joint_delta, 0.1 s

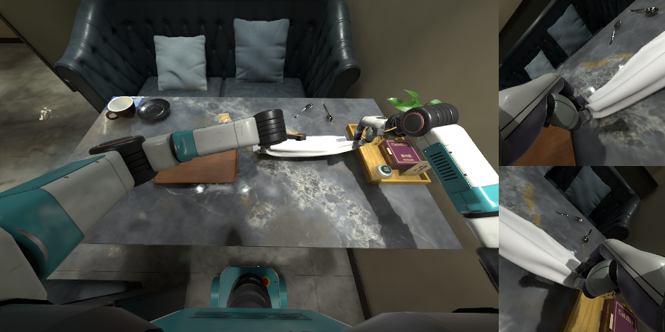R joints 14 49 -7 98 46 -65 7, 523 -392 92, -1 0 -100, 100 8 -1, 0, tips 16 40 121, 23 56 121, 6 55 123, -8 29 64, -17 31 57. L joints 55 17 -78 102 18 -92 81, 494 -48 92, 0 0 -100, -100 -8 0, 0, tips 18 -43 120, 24 -56 122, 6 -53 122, -8 -29 64, -17 -31 57. Torso joints 409. Camera 115 1 563, 53 1 -85, 2 -100 0

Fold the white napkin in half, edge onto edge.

R583496477478509450498500t501512496i499493498m500494497r500500499l501500501 L548494523480549494473500t499491497i498507498m500506497r500500499l501500501
